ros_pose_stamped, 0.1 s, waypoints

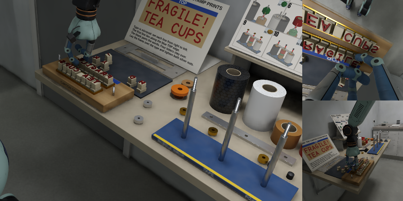R 385 72 62, -5 6 -100, 6 100 6, 27, tips 0 28 102, 14 7 147, -17 9 147. Base. Camera -232 -695 589, 66 50 -56, 66 -74 11
pose: {position: {x: 0.3851, y: 0.0722, z: 0.0617}, orientation: {x: -0.031, y: -0.999, z: -0.029, w: 0.025}}
gripper: {position: 0.0266}
thumb: {thumb_x: 0.0000, thumb_y: 0.0284, thumb_z: 0.1023}
index: {index_x: 0.0145, index_y: 0.0072, index_z: 0.1465}
middle: {middle_x: -0.0171, middle_y: 0.0087, middle_z: 0.1474}
base: {forward: 0.0000, left: 0.0000, turn_left: 0.000}

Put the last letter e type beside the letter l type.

pose: {position: {x: 0.3852, y: 0.0726, z: 0.0615}, orientation: {x: -0.033, y: -0.999, z: -0.027, w: 0.027}}
gripper: {position: 0.0116}
index: {index_x: 0.0128, index_y: 0.0088, index_z: 0.1444}
middle: {middle_x: -0.0152, middle_y: 0.0096, middle_z: 0.1455}
base: {forward: -0.0007, left: 0.0003, turn_left: 0.000}
